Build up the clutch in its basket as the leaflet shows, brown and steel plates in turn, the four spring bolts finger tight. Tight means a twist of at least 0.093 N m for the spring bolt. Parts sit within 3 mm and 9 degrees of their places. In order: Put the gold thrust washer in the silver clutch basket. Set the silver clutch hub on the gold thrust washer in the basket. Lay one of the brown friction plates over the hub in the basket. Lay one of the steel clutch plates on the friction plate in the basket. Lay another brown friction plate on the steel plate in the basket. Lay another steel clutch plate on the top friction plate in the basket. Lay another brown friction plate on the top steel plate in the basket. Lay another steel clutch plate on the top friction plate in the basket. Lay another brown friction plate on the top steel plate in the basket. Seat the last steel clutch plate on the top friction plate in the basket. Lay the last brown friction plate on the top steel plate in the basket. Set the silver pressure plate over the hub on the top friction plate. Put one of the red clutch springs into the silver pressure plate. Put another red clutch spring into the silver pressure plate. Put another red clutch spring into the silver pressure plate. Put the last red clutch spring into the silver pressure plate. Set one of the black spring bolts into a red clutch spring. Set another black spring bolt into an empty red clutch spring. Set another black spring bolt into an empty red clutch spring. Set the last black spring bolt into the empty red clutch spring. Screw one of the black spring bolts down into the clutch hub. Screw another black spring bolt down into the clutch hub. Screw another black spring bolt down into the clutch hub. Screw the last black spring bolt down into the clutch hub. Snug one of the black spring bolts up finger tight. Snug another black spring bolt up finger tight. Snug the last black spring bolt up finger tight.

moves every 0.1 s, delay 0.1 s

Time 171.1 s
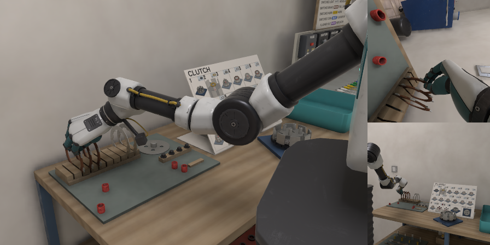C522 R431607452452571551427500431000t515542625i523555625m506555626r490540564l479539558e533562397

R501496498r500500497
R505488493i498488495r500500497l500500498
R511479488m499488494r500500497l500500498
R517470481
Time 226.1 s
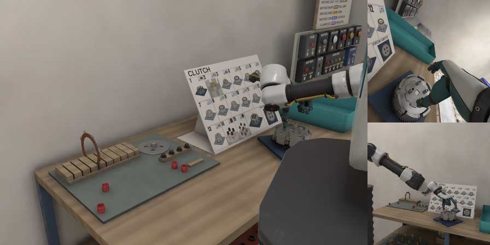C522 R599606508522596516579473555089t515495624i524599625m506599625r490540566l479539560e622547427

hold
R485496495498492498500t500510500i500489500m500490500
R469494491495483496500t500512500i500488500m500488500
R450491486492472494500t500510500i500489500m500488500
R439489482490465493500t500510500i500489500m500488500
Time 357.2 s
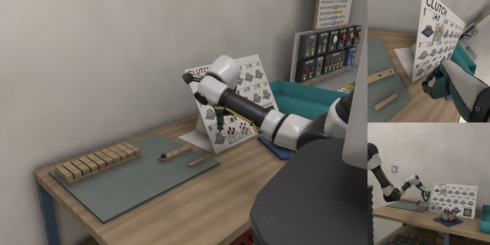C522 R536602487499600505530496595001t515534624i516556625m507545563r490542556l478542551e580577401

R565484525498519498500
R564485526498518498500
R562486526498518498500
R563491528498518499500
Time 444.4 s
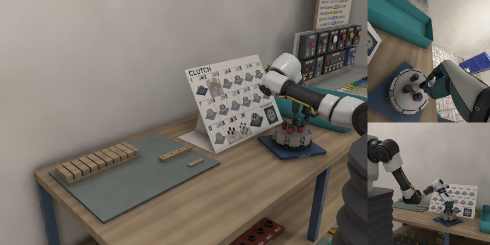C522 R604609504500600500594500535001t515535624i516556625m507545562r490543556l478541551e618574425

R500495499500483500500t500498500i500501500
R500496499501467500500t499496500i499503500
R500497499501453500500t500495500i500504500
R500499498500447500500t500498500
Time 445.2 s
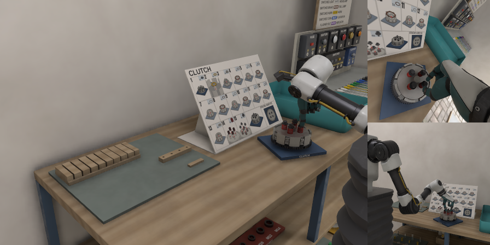C522 R603608504500600500523500597008t514530624i516562625m507545563r490543557l478541551e640582415

R499499499500444501500m500500505r500499504l500499504
R499498499499444501500t500499501m499500504r499501503
R499498499499445501500m499500502r500500502l500500502
R499498499500447501500m500500502r500500502
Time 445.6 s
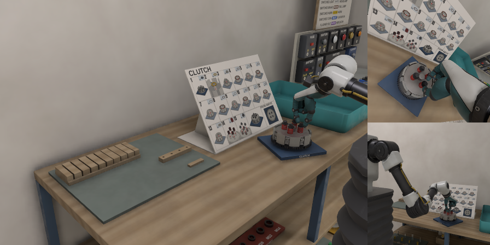C522 R603608504501600500448500586009t515530624i515564626m507544571r490541563l478540557e663577421

R499499500499450501500m500500502
R499498500499450501500m500500502r500499501l501500501
R499498500499451501500m500500502r500499501
R500498499499450500500r500499501
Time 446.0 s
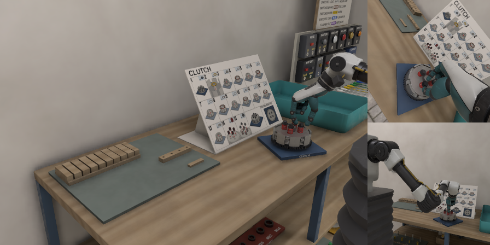C522 R603608504501600500405501530010t515529625i515564626m506543573r490541565l478540559e670567432

R499499499499449500500
R499499499499450500500
R499500498499455500500
R499499497499470500500
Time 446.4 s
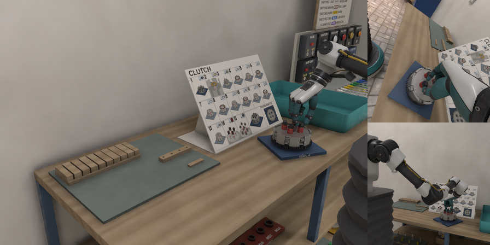C522 R603609504500600501408501461010t515529625i515564626m506543574r490540566l479540559e654562443

hold
R501497498500497499500
hold
hold
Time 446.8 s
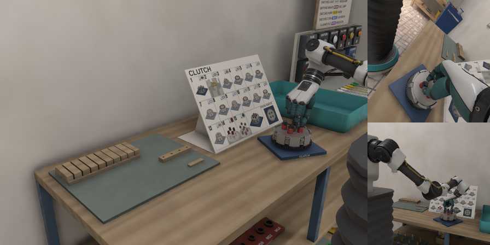C522 R603609504500600500421500438010t515529625i515564626m506543574r490540566l479540559e645559446

R500498499500500500500
hold
hold
R499499498500505500500t500507500i501495500
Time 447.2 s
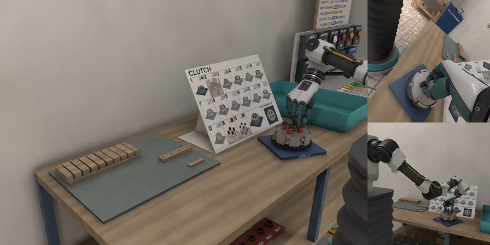C522 R603609504500600500421500438010t515529625i515564626m506543574r490540566l479540559e645559447

R499499498500510500500
R500499498500508500500t500507500i501494500
R500498498500505500500t500501499i500495500
R499498498500512500500i500494500
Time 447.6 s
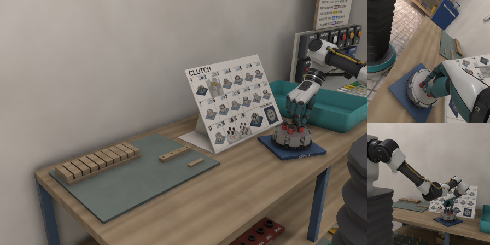C522 R603609504500600500416500446003t515534625i516560626m506543574r490540566l479540559e648560445

R500499498500524500500t501507498i500496499
R501499499501538500500t501514497i501493497m500500498r500500499l500500499
R501499499501547500500t502519495i502489495m500500497r500500497l500500497
R501499498500551501500t503518494i503487494m500500497
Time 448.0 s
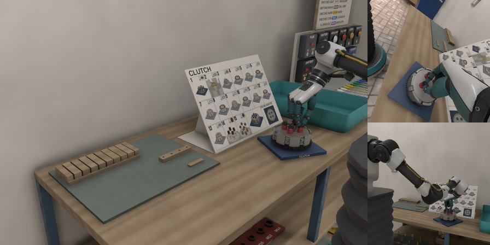C522 R603609504501600500404501473001t514535625i516557626m506544574r490540565l479540559e657563441

R500499498500551501500i502486494m500500497r500500497
R499499499501550501500t504515495i502486495m500500497r500500497l501501498
R498499499501549500500m500500497l501501498
R499499499501550500500m500500497r500500497l500501498
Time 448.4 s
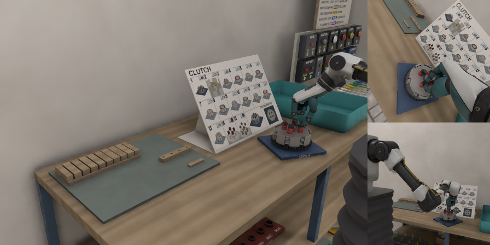C522 R603609504500600499406501534000t513537624i516558625m507544570r490540562l479540556e670568430

R499499499500552500500
R499499499501554500500m500500497r500501497l500500498
R499499499501555499500
R500499499500557499500t505515495m500500497l500501498
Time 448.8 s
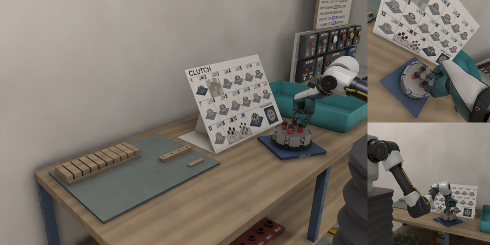C522 R603609504499600500458500591000t513537624i516558625m507544567r490540559l479541553e661578419

R500499499500557499500r499501499
R499499499500558499500
R499498499500557499500m500501498r500501499l500500499
R499498499499558499500
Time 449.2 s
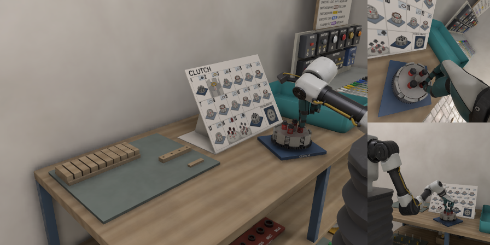C522 R604609504499600500534500594000t514536625i516558625m507544564r490542557l478542552e637583415

R499498499499557499500
R499498499500550499500
R500498499500530498500
R500498498499512499500
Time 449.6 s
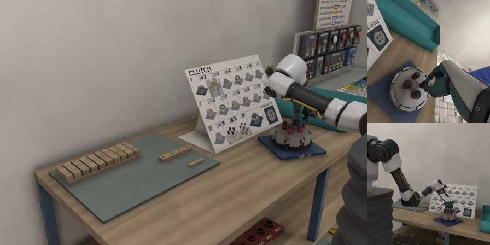C522 R603609504499600501590500544000t514536625i516558625m507545562r490542556l478542551e620575423

hold
hold
R500496499500494499500t504514495i502487495r499501500
R500495499500486500500t502506498i501494498
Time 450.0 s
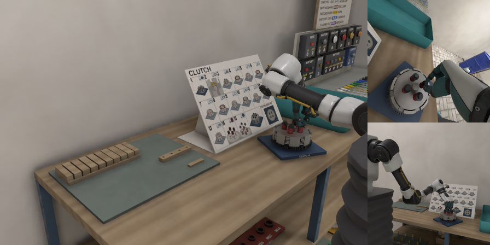C522 R604609504500600501594500534000t514536625i516558625m507545562r490542556l478542551e618574425

R500496499500470500500t499500500i500501500r500499500
R500496499500455500500t499498500i500503500r501499500
R500497499500446500500t499496500i500504500
R501497499501445500500t500493499i499506499m500500502r500499502l500499501
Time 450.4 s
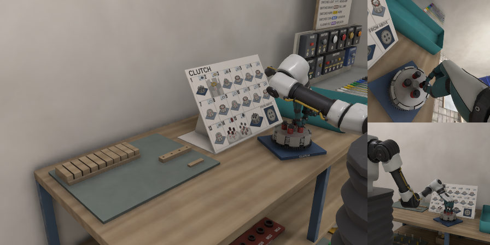C522 R603609504500600500574500567003t514534625i516560626m507545562r490542556l478542551e625579419

R500498499501445500500i499504500m500499507r500499506l501498505
R499499499500445500500t500497500i499502500m500499505l500499504
R499499499500445500500t501500500m500499507l500499503
R499499499500444501500i500499500m499500505r499500502l500500502
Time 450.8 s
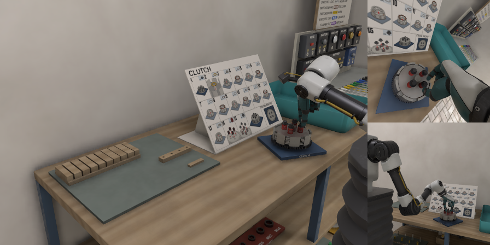C522 R603608504501600500508500600012t514528624i515565625m507544567r491541561l478540555e644582415

R499498499500445501500m499500505r499500502
R499498499499446501500l501500502
R499498499499447500500m500500502r500500502
R499499499499449501500r500500502l500500502
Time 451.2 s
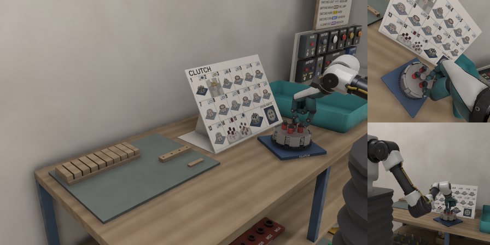C522 R603608504501600501436500576010t515529624i515565625m506543573r490541564l478540557e666575423

R498498499499450501500l500500502
R499498499499450501500r500500501
R499498500499450500500
R500499500499449500500
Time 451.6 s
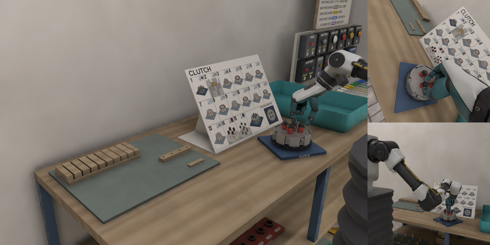C522 R603608504501600501401501516010t515529624i515565625m506543574r490541566l478540559e668566434

R499500499499450500500
R499500498499454500500
R499499497499467500500
R499498497499482500500
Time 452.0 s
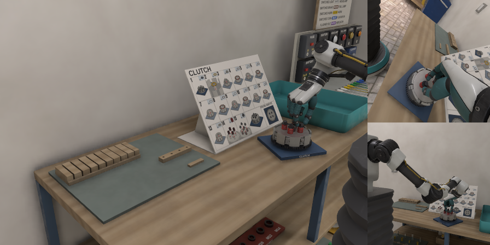C522 R603609504500600501413501451010t515529624i515565625m506543574r490541566l478540559e650561444

hold
hold
hold
hold
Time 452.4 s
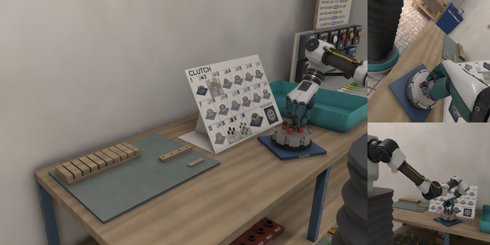C522 R603609504500600500422500438010t515529624i515565625m506543574r490541566l478540559e645559446

hold
hold
R500497498500506500500t500504500i500495500
R500497499500512500500
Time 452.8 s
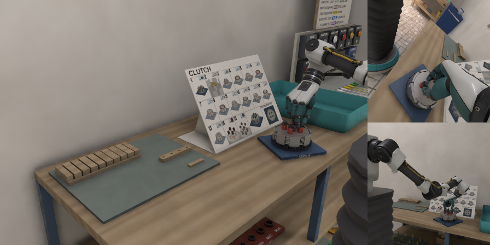C522 R603609504500600500422500438010t515529624i515565625m506543574r490541566l478540559e644559447

R501498499500510500500t500504500i501494500
R501499498500506500500t500504500i501494500
R500499499500512500500t500504500i501495500
R500499499500524500500t500499500
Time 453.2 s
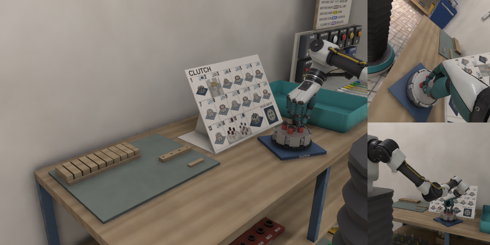C522 R603609504500600500415500448003t515533624i516558626m506543574r490541566l478540559e649561445

R500498499500538500500t501505498i501494497m500500499
R501499498501547500500t501511496i501489495m500500497r500500497l501500498
R501499499501551500500t502515495i502486494
R501498499501550501500m500500497r500500497l501500497
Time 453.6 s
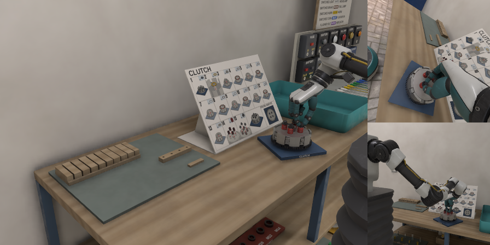C522 R603609504501600500400501492001t515534624i516557625m506544573r490541565l479540559e663564438

R500498499501549501500m500500497r500500497
R500498499501549500500m500500497l500500498
R500498499500550500500m500500497r500500497l500500498
R500498499501551500500
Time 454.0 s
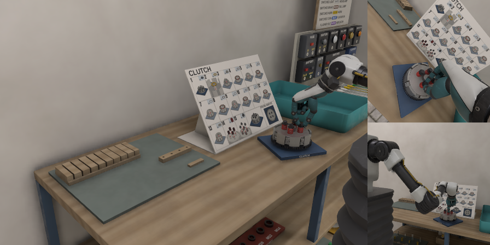C522 R603609504500600500418500558000t514535624i516557625m506544569r490540561l479540556e670570427

R500498499501554500500t503512496m500500497r500501497l500501498
R500498498501556499500
R500498499500557499500m500500497r500501498l500501498
R500498498500556499500
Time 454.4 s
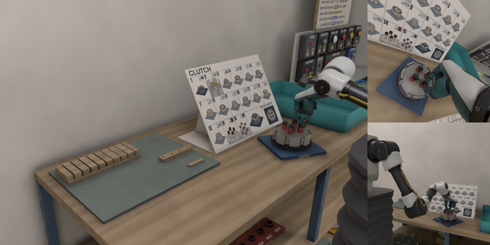C522 R603609504499600500478500597001t515535624i516557625m506544566r490541558l478541553e655581417

R500498498500557499500m500501498r500501498l500501498
R500498498500557499500
R499498499500557499500
R499498498499556499500
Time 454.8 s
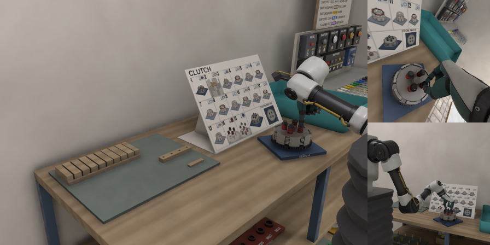C522 R604609504498600500545500590001t515535624i516557625m506545564r490542557l478541551e632581416

R499498498499551499500
R499497498500531498500
R499497498500512499500
R500498498
